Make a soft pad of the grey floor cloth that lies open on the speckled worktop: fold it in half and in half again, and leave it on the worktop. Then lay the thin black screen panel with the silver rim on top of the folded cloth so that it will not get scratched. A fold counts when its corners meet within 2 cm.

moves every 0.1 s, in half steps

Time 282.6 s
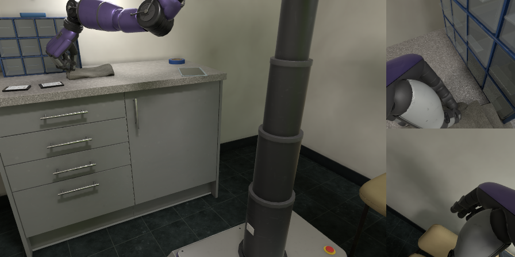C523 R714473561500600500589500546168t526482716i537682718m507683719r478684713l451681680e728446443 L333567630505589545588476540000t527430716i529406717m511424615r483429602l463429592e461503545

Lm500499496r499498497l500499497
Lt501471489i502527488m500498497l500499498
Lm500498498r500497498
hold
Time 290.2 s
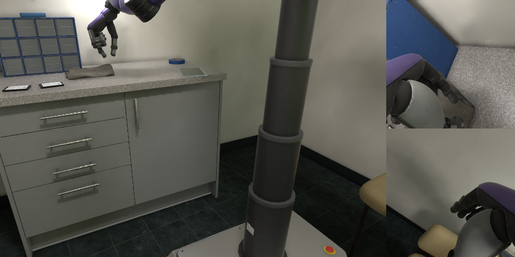C523 R714473560500600500589500546168t526482716i537682718m507683719r478684713l451681680e728446443 L377551666516598485597482485017t526449718i536388719m504423630r482430616l463432604e447488560

L496500511496530488500
L496500511496530488500
L496502511496530488500
L497500512496530488500
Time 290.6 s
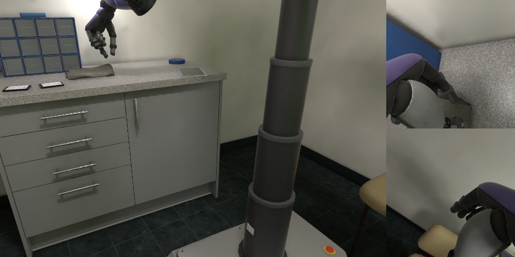C523 R714473560500600500589500546168t526482716i537682718m507683719r478684713l451681680e728446443 L377552668522594475588470464017t526449718i536388719m504423630r482430616l463432604e442482564

L497502510496528488500
L497502512496528488500
L497502512496530488500
L497502512497530490500
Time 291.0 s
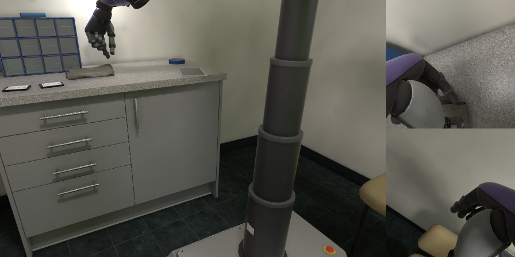C523 R714473560500600500589500546168t526482716i537682718m507683719r478684713l451681680e728446443 L377552670525590464573458446017t526449718i536388719m504423630r482430616l463432604e439475571

L497502510497530490500
L499502511496530488500
L497500512494528489500
L497500512495528491500
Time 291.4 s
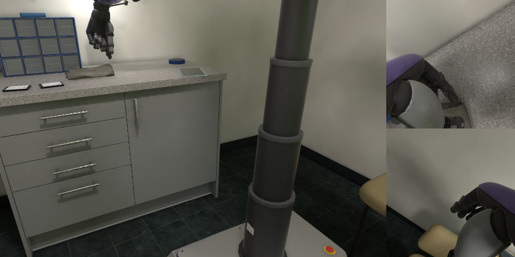C523 R714473560500600500589500546168t526482716i537682718m507683719r478684713l451681680e728446443 L378552672525585453554448434017t526449718i536388719m504423630r482430616l463432604e437468581

L497502512497528490500
L499502511495528491500
L497500512495528491500
L497500512497526492500
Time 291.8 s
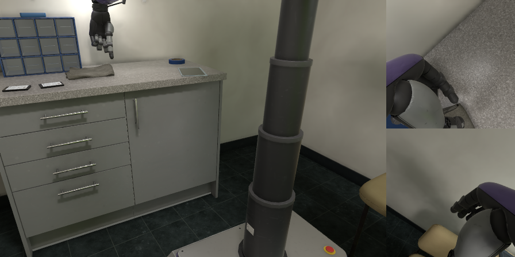C523 R714473560500600500589500546168t526482716i537682718m507683719r478684713l451681680e728446443 L378552674522580444531440427017t526449718i536388719m504423630r482430616l463432604e437460594

L496500511498522494500
L495500506499514498500
L492500503
hold
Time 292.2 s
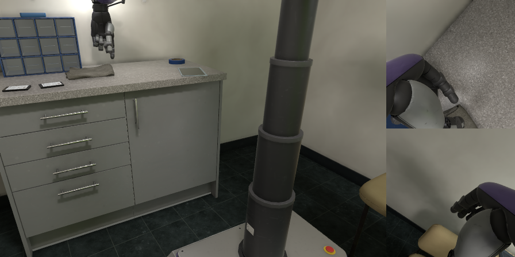C523 R714473560500600500589500546168t526482716i537682718m507683719r478684713l451681680e728446443 L378552675518578440523438425017t526449718i536388719m504423630r482430616l463432604e438455601

hold
hold
hold
hold
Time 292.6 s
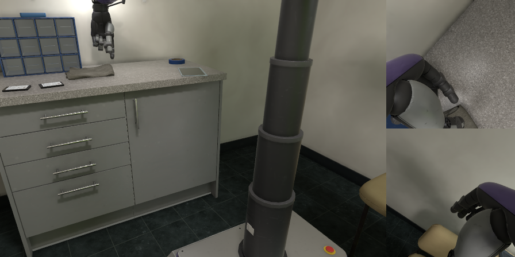C523 R714473560500600500589500546168t526482716i537682718m507683719r478684713l451681680e728446443 L378552675518579441524438425017t526449718i536388719m504423630r482430616l463432604e438456600

L496500501
hold
hold
L489506493505500504500t500511500i498489500
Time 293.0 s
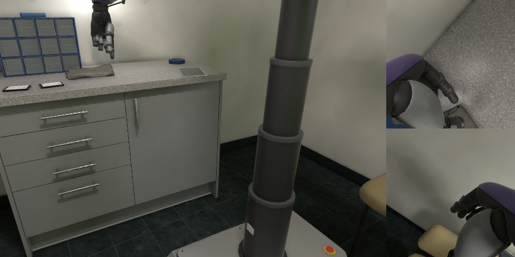C523 R714473560500600500589500546168t526482716i537682718m507683719r478684713l451681680e728446443 L378552675518579441524438425017t526449718i536388719m504423630r482430616l463432604e438456600

L487508483512502509500t500519500i501481500
L485510471513502510500t500518500i501481501
L486508473515500509500i501490500
L488510474513500507500
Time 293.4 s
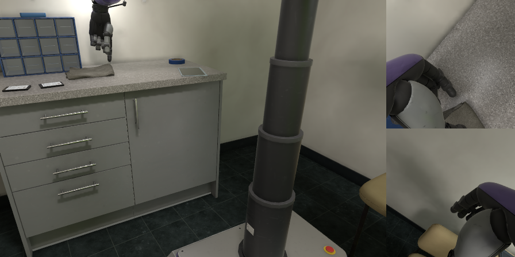C523 R714473560500600500589500546168t526481716i537682718m507683719r478684713l451681680e728446443 L375554671509585449528449419046t526468718i538368720m503424630r482430616l463432604e436466582

L489512476511500507500
L487514477511500507500
L487512477512502506500i499500500
L490514477511502504500
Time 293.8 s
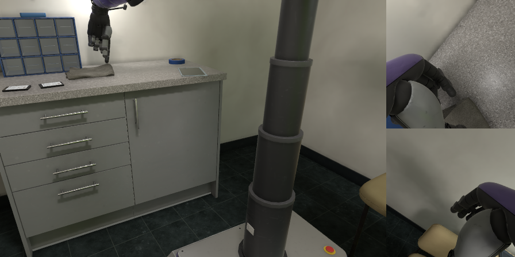C523 R714473560500600500589500546168t526482716i537682718m507683719r478684713l451681680e728446443 L371557667501591458531460414047t526469718i537367720m503424630r482430616l463432604e436473567

L491518482508500504500
L494522489504500502500
L496522495503500500500i499500500
L496518498
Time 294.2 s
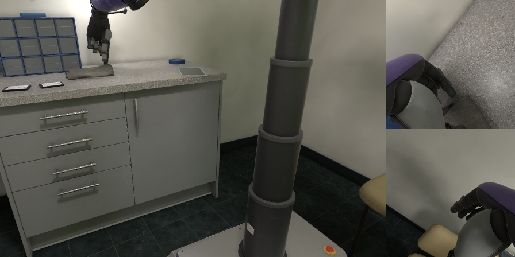C523 R714473560500600500589500546168t526482716i537682718m507683719r478684713l451681680e728446443 L371562665499592462532464412048t526469718i537367720m503424630r482430616l463432604e438477561

L498516497
L499510498i499500500
hold
hold
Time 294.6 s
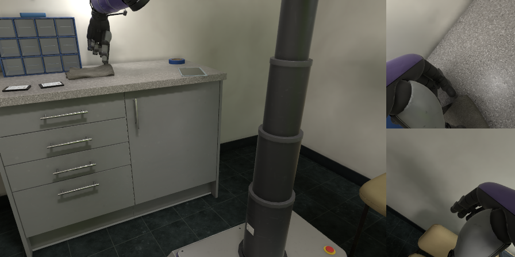C523 R714473560500600500589500546168t526482716i537682718m507683719r478684713l451681680e728446443 L371563665499592462532464413048t526469718i536367720m503424630r482430616l463432604e439477561

hold
Li498500500
hold
hold
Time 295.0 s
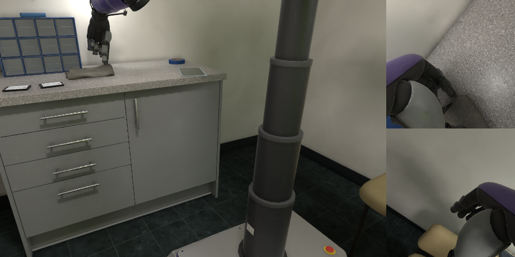C523 R714473560500600500589500546168t526482716i537682718m507683719r478684713l451681680e728446443 L371563665499592462532464412048t526469718i535367720m503424630r482430616l463432604e439478561

L498500497
L498500497
hold
hold
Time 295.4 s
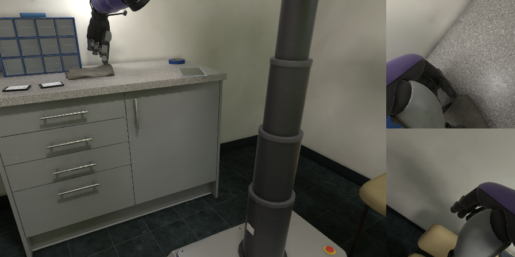C523 R714473560500600500589500546168t526482716i537682718m507683719r478684713l451681680e728446443 L371563665499592462532464412048t526469718i535366720m503424630r482430616l463432604e439478561

hold
L500506500498500501500i498501500
L502510499
L502510496
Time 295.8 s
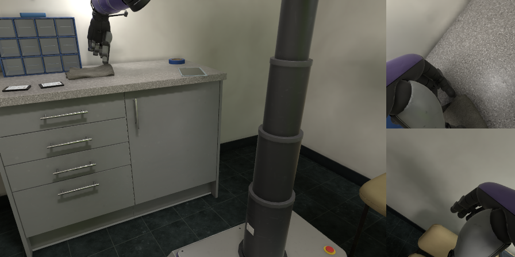C523 R714473560500600500589500546168t526482716i537682718m507683719r478684713l451681680e728446443 L371564665499592461533464413048t526469718i535366720m503424630r482430616l463432604e439478561

L502510493
L502506493497500500500
L501500494493500498500
L500496500488498497500i498501500
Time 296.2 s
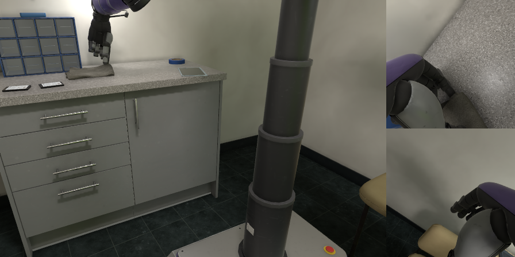C523 R714473560500600500589500546168t526482716i537682718m507683719r478684713l451681680e728446443 L372565663499591458533460414048t526469718i535366720m503424630r482430616l463432604e439478561

L499494506482498496500m501500500
L499492508479498496500i497501500m502500500
L499492508476496496500m503500500
L498492507476496498500m503499501
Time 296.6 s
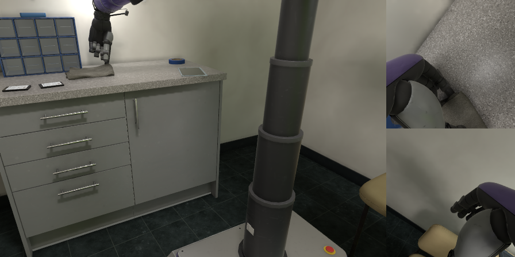C523 R714473560500600500589500546168t526482716i537682718m507683719r478684713l451681680e728446443 L373564663505582443533445423048t526469718i532366720m506425629r482430616l463432604e437471575

L496488508477498500500m503499501
L496490508479498499500i498501500
L496490508480498500500m502500500
L493494508481498502500i498501500
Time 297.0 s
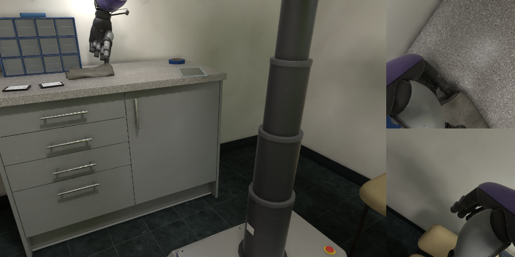C523 R714473560500600500589500546168t526482716i537682718m507683719r478684713l451681680e728446443 L374561663509571430533432435048t526469718i530367720m509424630r482430616l463432604e439462594

L492494506485500504500i498501500
L492494503491500505500i497501500m501500500
L492494499495502504500
hold
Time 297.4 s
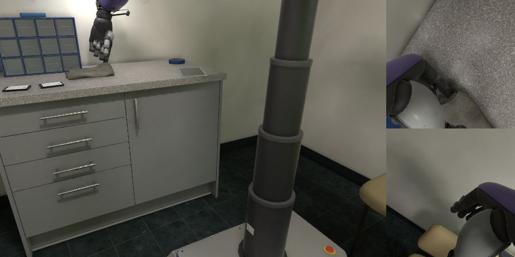C523 R714473560500600500589500546168t526482716i537682718m507683719r478684713l451681680e728446443 L373559663508566425534428440048t526469718i527367720m510424630r482430616l463432604e441457605

Lm501500500
hold
hold
hold
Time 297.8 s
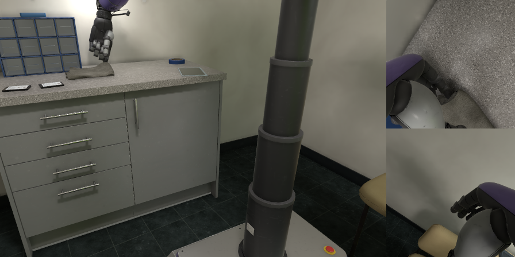C523 R714473560500600500589500546168t526482716i537682718m507683719r478684713l451681680e728446443 L373560663508566426535428440047t526469718i527367720m511424630r482430616l463432604e441458604

hold
L493504498502498499500t500497499i499503499
L492506496504498499500t501491499i500508499m500500497r500499497l500499498
L491506495t500497500i500502500m499500500r500499500l500499500
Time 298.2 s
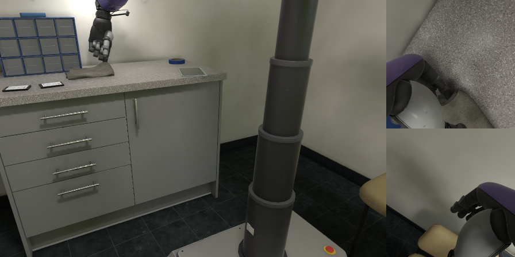C523 R714473560500600500589500546168t526482716i537682718m507683719r478684713l451681680e728446443 L372560663508568427535429438040t527464717i527372719m511424628r483429614l463431603e441458603

L491506495t501489499i501510499m500500497r500499497l500499498
L495506496t500499500i500502500m500500502r500500501l500500502
L496506498t500495499i500506499m501500500r500501500l501500500
L493506498t501486498i501514498m500500497r500500497l501500497
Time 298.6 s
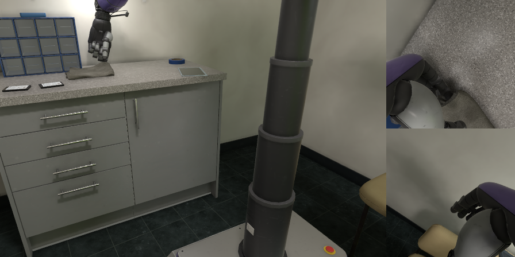C523 R714473560500600500589500546168t526482716i537682718m507683719r478684713l451681680e728446443 L372562662508568427535429438032t527459717i527377719m511424629r483430615l463431603e440459602

L492506496t499495501i499502501m500500501r500500501l501500501
L492506499i499500501
L492506503t500500501i499500500m500500502r500500502l500500502
L494506505t501486497i501515497m500499496r500499496l500499496
